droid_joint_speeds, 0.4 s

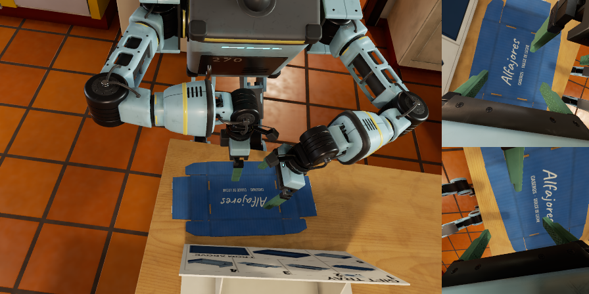R joints 124 23 -90 115 90 -90 2, 424 -47 67, 4 0 -100, 100 0 4, 110. L joints 109 30 -75 102 90 -77 -21, 506 33 66, 0 -42 -91, -100 0 0, 110. Torso joints 332. Base. Camera 982 -192 942, -56 11 -82, 6 99 9

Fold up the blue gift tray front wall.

[-0.04, 0.00, -0.03, 0.00, -0.06, 0.03, 0.00, 0.11, -0.04, 0.00, -0.02, 0.00, -0.04, 0.03, -0.01, 0.25, 0.000, 0.000, 0.000, 0.000]
